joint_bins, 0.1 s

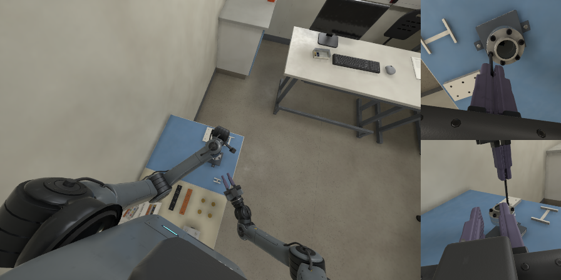R joints 21 25 -118 65 68 18 55, 309 -20 181, 61 79 0, 79 -61 0, 24. L joints 7 -3 -25 84 25 -92 67, 443 95 185, -1 0 -100, -92 39 0, 4. Torso joints 726. Base. Camera 207 25 1012, 29 16 -94, 47 -88 0

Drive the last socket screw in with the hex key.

128 128 128 128 128 128 128 64 127 130 130 130 109 129 103 0 128 128 128 128
